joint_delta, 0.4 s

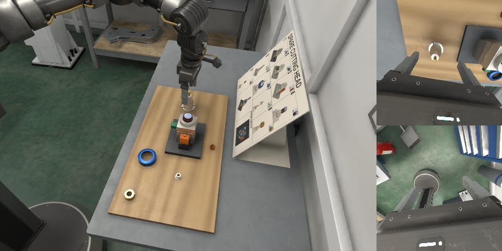R joints -33 138 46 113 -74 36 150, 453 -358 307, 0 0 -100, 0 -100 0, 110. L joints 109 57 -123 76 -76 14 -70, 524 555 102, 0 -1 -100, 5 -100 1, 96. Torso joints 769. Camera 741 -115 719, -20 63 -75, 94 35 5

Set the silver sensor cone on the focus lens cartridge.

R500500500501500500501500 L458507505488530482549500
